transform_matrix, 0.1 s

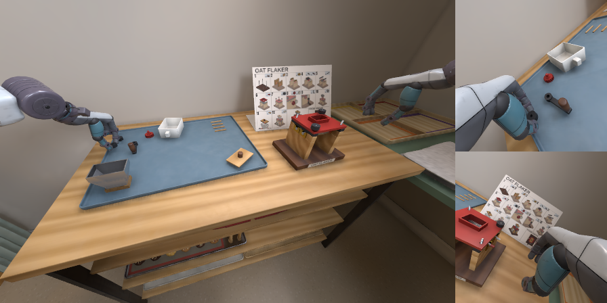R 704 -590 166, 11 5 -99, 99 11 11, 45, tips 22 25 153, 29 90 155, 6 91 154. L 813 403 44, 0 0 -100, -100 9 0, 9, tips 21 -37 153, 23 -78 154, 9 -55 79. Camera 263 -9 400, 78 -8 -62, -11 -99 0
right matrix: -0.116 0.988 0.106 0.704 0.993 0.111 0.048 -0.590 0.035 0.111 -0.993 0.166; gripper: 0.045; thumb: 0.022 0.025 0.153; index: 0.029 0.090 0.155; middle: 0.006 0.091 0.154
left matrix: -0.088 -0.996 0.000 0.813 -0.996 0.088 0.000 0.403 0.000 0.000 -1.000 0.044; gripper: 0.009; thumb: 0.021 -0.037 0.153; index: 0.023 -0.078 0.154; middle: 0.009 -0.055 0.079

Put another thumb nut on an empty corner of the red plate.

right thumb: 0.022 0.024 0.153
left matrix: -0.089 -0.996 0.000 0.812 -0.996 0.089 0.000 0.403 0.000 0.000 -1.000 0.048; gripper: 0.000; thumb: 0.022 -0.045 0.151; index: 0.024 -0.070 0.152
